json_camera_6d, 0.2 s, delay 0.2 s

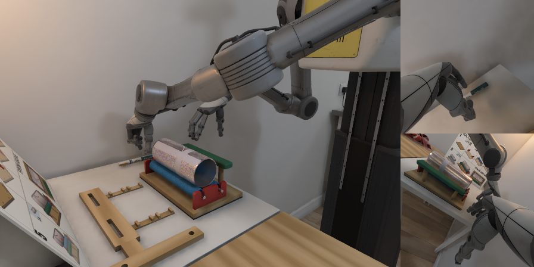R 33 5 935, -8 97 23, -81 6 -58, 104, tips 9 -10 133, 25 112 135, 7 113 135, -11 113 131. L -194 59 882, 0 96 29, 62 23 -75, 20, tips 15 -25 122, 17 -75 124, 7 -47 80, -11 -43 72. Base. Camera 351, 1 -96 -28
{"right": {"position": [0.033, 0.005, 0.935], "rotation": [0.575, 0.234, -0.784, -0.813, 0.065, -0.578], "gripper": 0.104, "thumb": [0.009, -0.010, 0.133], "index": [0.025, 0.112, 0.135], "middle": [0.007, 0.113, 0.135], "ring": [-0.011, 0.113, 0.131]}, "left": {"position": [-0.194, 0.059, 0.882], "rotation": [0.785, -0.177, 0.594, 0.620, 0.226, -0.751], "gripper": 0.020, "thumb": [0.015, -0.025, 0.122], "index": [0.017, -0.075, 0.124], "middle": [0.007, -0.047, 0.080], "ring": [-0.011, -0.043, 0.072]}, "base": [0.000, 0.000, 0.000]}

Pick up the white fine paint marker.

{"right": {"position": [0.033, 0.005, 0.935], "rotation": [0.576, 0.234, -0.784, -0.813, 0.065, -0.578], "gripper": 0.104, "thumb": [0.009, -0.010, 0.133], "index": [0.025, 0.112, 0.135], "middle": [0.007, 0.113, 0.135], "ring": [-0.011, 0.113, 0.131]}, "left": {"position": [-0.195, 0.064, 0.890], "rotation": [0.785, -0.176, 0.594, 0.620, 0.226, -0.751], "gripper": 0.014, "thumb": [0.016, -0.028, 0.123], "index": [0.018, -0.072, 0.124], "middle": [0.007, -0.047, 0.080], "ring": [-0.010, -0.043, 0.071]}, "base": [0.000, 0.000, 0.000]}
